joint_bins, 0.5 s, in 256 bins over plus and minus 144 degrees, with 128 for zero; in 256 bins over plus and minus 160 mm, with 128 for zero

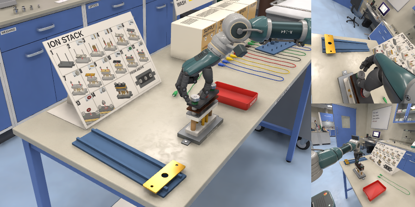R joints 115 91 -112 116 -84 55 171, 457 -323 146, 1 1 -100, 84 54 1, 30, tips 15 24 125, 24 70 126, 6 69 125, -10 40 66, -21 39 59. Torso joints 679. Base. Camera 167 528 636, 38 -78 -50, -90 -44 0

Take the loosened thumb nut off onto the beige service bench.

128 128 128 128 128 128 128 48 129 130 128 128 120 128 128 122 128 128 128 128 128 128 128 128 128 128 128
